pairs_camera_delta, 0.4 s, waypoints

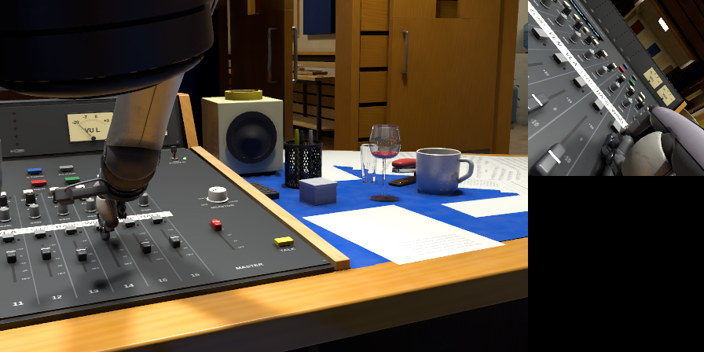R -232 85 938, -10 89 44, -40 -44 80, 0, tips 18 37 67, 15 38 104, 5 36 62, -9 34 55. Camera 1092, -1 -98 -20

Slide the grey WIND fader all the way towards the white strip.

position x=+2 y=-1 z=-6 thumb thumb_x=+2 thumb_y=+1 thumb_z=+0 index index_x=-1 index_y=+6 index_z=+2 middle middle_x=+0 middle_y=+0 middle_z=+1 ring ring_x=+0 ring_y=+0 ring_z=+0
